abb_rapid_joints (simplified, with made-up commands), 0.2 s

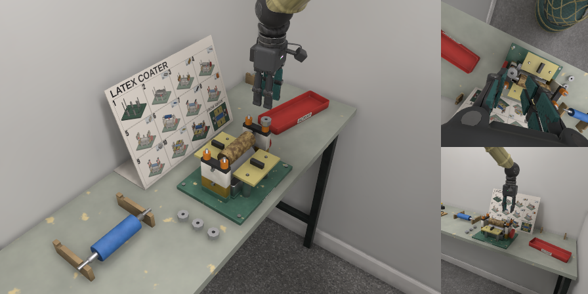R joints 148 -7 -35 110 30 -51 140, 643 -460 248, 0 0 -100, 15 99 0, 38. Torso joints 605. Base. Camera 432 396 792, 29 -72 -63, -93 -37 0
MoveAbsJ [148.2,-6.8,-35.0,109.5,30.1,-50.6,140.0], v10, fine, tool0;
g_MoveTo 37.6;
Set_torso [605.3];
Set_base [0.0,0.0,0.0];

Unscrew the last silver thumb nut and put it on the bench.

MoveAbsJ [144.9,-6.5,-35.4,110.8,33.5,-47.2,143.6], v300, fine, tool0;
